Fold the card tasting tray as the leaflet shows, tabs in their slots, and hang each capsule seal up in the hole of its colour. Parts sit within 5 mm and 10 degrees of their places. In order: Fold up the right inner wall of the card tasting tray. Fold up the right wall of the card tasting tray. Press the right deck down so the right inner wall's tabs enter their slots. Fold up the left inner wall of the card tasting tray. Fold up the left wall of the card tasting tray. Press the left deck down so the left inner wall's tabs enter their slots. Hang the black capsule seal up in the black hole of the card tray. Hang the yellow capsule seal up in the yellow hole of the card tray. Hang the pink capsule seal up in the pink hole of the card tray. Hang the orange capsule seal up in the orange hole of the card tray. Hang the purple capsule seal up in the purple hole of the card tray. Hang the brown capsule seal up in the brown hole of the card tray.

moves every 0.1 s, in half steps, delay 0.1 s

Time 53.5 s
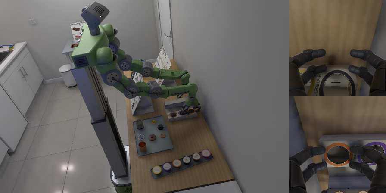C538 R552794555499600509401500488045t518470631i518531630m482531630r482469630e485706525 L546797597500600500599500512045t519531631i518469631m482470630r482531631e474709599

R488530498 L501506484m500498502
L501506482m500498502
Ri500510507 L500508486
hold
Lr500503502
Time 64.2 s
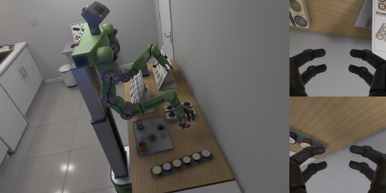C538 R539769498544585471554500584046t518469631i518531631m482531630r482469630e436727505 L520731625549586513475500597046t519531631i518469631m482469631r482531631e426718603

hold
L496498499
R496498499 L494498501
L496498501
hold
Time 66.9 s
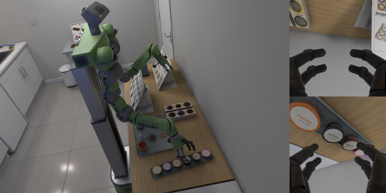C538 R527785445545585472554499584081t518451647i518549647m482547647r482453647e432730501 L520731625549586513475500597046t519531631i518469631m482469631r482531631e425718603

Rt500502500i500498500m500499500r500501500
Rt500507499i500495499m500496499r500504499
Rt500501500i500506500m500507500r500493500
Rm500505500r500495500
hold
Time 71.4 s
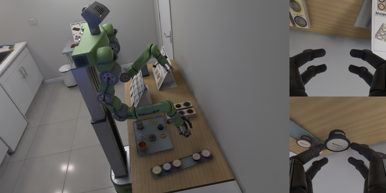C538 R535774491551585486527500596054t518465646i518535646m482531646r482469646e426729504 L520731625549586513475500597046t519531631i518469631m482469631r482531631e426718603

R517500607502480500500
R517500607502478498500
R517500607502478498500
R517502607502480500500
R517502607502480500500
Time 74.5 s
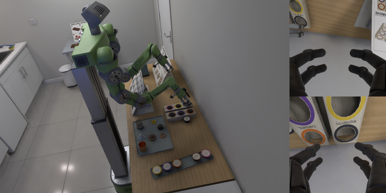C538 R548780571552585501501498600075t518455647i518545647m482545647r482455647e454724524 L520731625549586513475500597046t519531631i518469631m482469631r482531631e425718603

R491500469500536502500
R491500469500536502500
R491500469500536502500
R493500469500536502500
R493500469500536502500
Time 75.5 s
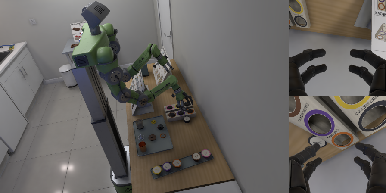C538 R544781554539587471564498577076t518454647i518546647m482546647r482454647e458722526 L520731625549586513475500597046t519531631i518469631m482469631r482531631e425718603

R493502469500534502500
R493502467500534502500
R493502467502536502500
R493504469502536502500
R493506469500536502500
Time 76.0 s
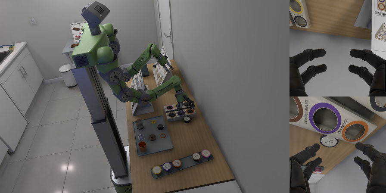C538 R542782545526588461586498552076t518454647i518546647m482546647r482454647e462721527 L520731625549586512475500597046t519531631i518469631m482469631r482531631e425718603

R493506469500536502500
R493508469500536502500
R496512472500536502500
R495514479502532502500
R496510486502520502500
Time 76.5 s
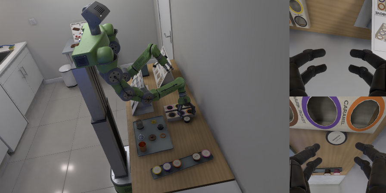C538 R541785537510589455598499520076t518454647i518546647m482546647r482454647e468718527 L520731625549586513475500597046t519531631i518469631m482469631r482531631e425718603

hold
hold
R498498498
hold
hold
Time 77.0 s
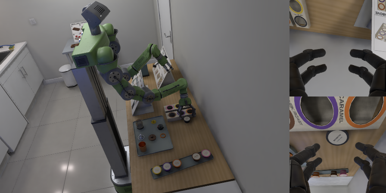C538 R540786535505589455599500511076t518454647i518546647m482546647r482454647e470718527 L520731625549586513475500597046t519531631i518469631m482469631r482531631e425718603

hold
R499500496
hold
hold
hold
R496516499
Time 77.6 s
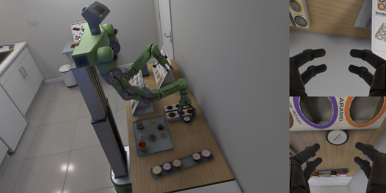C538 R540786535505589455599500511076t518454647i518546647m482546647r482454647e470718526 L520731625549586513475500597046t519531631i518469631m482469631r482531631e425718603

R496534499
R498534498
R500524498
R498512498
hold
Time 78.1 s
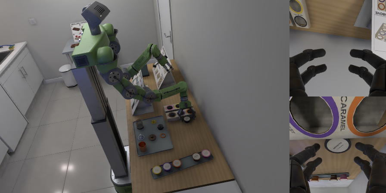C538 R540794535505589455599500511076t518454647i518546647m482546647r482454647e471718527 L520731625549586513475500597046t519531631i518469631m482469631r482531631e425718603

hold
hold
hold
Rt500505500i500495500m500495500r500505500
Rt500511500i500489500m500489500r500511500
Rt500511500i500488500m500488500r500512500
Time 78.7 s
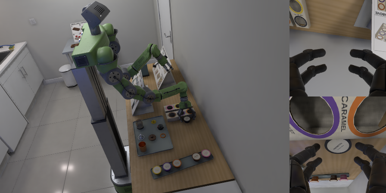C538 R540794535505589455599500511074t518455647i518545647m482545647r482455647e471718527 L520731625549586513475500597046t519531631i518469631m482469631r482531631e425718603

Rt500502500i500497500m500497500r500503500
Rt500503499i500496499m500496499r500504499
Rt500504499i500496499m500496499r500504499
R498494498
R499488496i500496500
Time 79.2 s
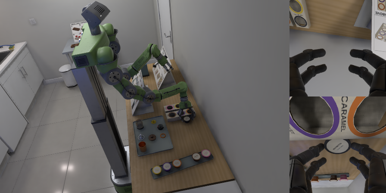C538 R540794535505589455599500511055t518465646i518536646m482534646r482466646e471718527 L520731625549586513475500597046t519531631i518469631m482469631r482531631e425718603

R499478496
R497466496
R498456498
R498448498
R498458498
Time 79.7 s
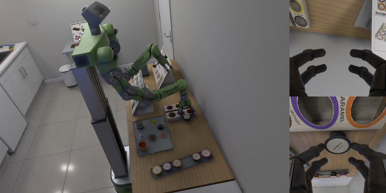C538 R540787535505590456599500512055t518465646i518536647m482532646r482468646e469718526 L520731625549586512475500597046t519531631i518469631m482469631r482531631e425718603

R498480498
hold
hold
R502488512498486500500e495492505 Le502502500
R502478526498470500500e487494506 Le502504500
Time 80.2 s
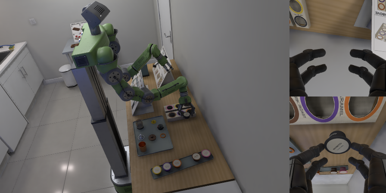C538 R540781535506589455599500513055t518465646i518536647m482532646r482468646e469717526 L520731625549586512475500597046t519531631i518469631m482469631r482531631e426718603

R503482534500462500500e483500507
R504488538500462500500
R504492538500464500500
R506494540502464498500
R506496540502462498500
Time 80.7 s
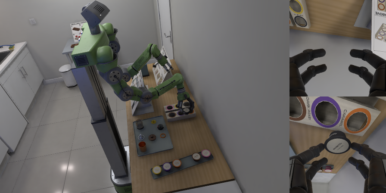C538 R542777544519589459591500542055t518465646i518536647m482532646r482468646e465718528 L520731625549586512475500597046t519531631i518469631m482469631r482531631e426718603

R506496540500462500500
R506498540500464500500
R506498538500464500500
R506500538500462500500
R504500540502462500500
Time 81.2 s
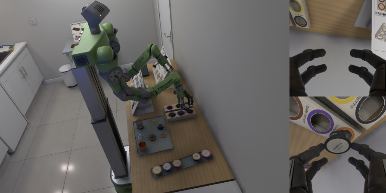C538 R545777555532589467571500570055t518465646i518536647m482532646r482468646e463718529 L520731625549586513475500597046t519531631i518469631m482469631r482531631e426718603

R506500538502464500500
R506500538502464500500
R506502538500462498500
R506502538500462498500
R506504538502464500500
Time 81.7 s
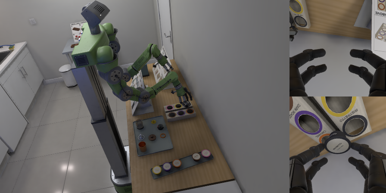C538 R547778567542589482539501592055t518465646i518536647m482532646r482468646e461719530 L520731625549586513475500597046t519531631i518469631m482469631r482531631e426718603

R508504537502464500500
R508510535502462500500
R505512532502464500500
R502508516500478500500
R501500504
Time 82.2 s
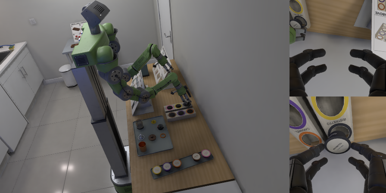C538 R549780577545589496509500600055t518465646i518536647m482532646r482468646e461719531 L520731625549586512475500597046t519531631i518469631m482469631r482531631e426718603

hold
hold
R500520498
R502538498
R502540498
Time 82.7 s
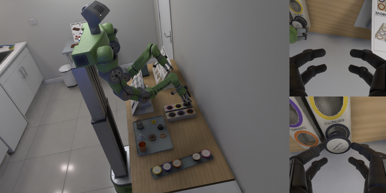C538 R550782578545589497506500600055t518465646i518536647m482532646r482468646e462719531 L520731625549586512475500597046t519531631i518469631m482469631r482531631e426718603

R500528500502500500500
R498514498
hold
hold
hold
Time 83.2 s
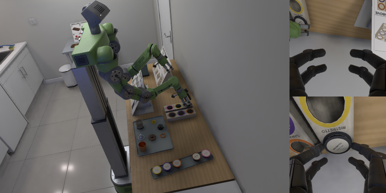C538 R550789578545589498506500600055t518465646i518536647m482532646r482468646e462720531 L520731625549586512475500597046t519531631i518469631m482469631r482531631e426718603

Rt500502500i500497499
Rt500501500i500499500
Rt500499500i500501500m500501500r500499500
Rt500499500i500502500m500502500r500498500
Rt500498500i500502500m500503500r500497500
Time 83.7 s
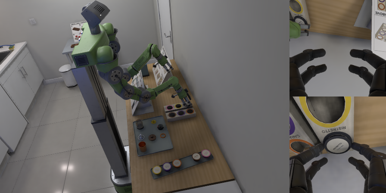C538 R550789578545589498506500600057t518464647i518537647m482533646r482467646e462720531 L520731625549586512475500597046t519531631i518469631m482469631r482531631e426718603

Rt500497500i500503500m500503500r500497500
Rt500494500i500505500m500507500r500493500
Rt500491500i500509500m500511501r500489501
Ri500506500
Ri500504500m500506500
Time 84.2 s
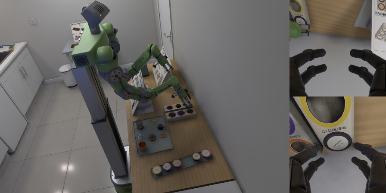C538 R550789578545589498506500600072t518456647i518544647m482542647r482458647e462720531 L520731625549586512475500597046t519531631i518469631m482469631r482531631e426718603

hold
Rr500499500
R498496498
R498482498
R501464492500502500500r500499500
R511452464500516500500
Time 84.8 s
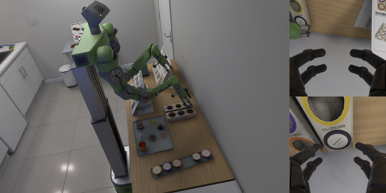C538 R550785577545589497507500600076t518454647i518546647m482546646r482455647e462720531 L520731625549586512475500597046t519531631i518469631m482469631r482531631e426718603

R518448432500530500500
R516460408500536500500
R510474395500538500500
R501486389498538500500
R493490390498538500500
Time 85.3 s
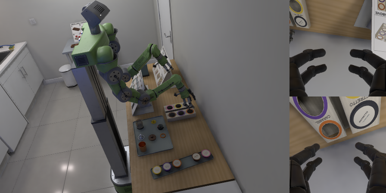C538 R554776556543589486534499594076t518454647i518546647m482546646r482454647e461720525 L520731625549586512475500597046t519531631i518469631m482469631r482531631e426718603

R485494389498538500500
R477496390498538500500
R471498393498538500500
R465500394498540500500
R460500397498540500500
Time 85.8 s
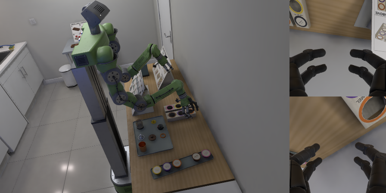C538 R548775527535589472564499577076t518454647i518546647m482546646r482454647e456724516 L520731625549586512475500597046t519531631i518469631m482469631r482531631e426718603

R456502398498538500500
R452504398498538500500
R448504401500538500500
R444504403500538500500
R443506406498538502500
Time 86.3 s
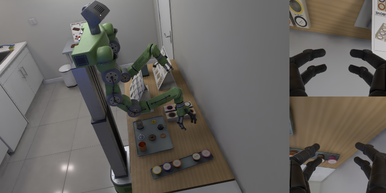C538 R536776500524589462586499551076t518454647i518546647m482546646r482454647e447727508 L520731625549586512475500597046t519531631i518469631m482469631r482531631e426718603

R439506408498540502500
R437506409498540500500
R435506409498538500500
R432508411498538502500
R428508414498538502500
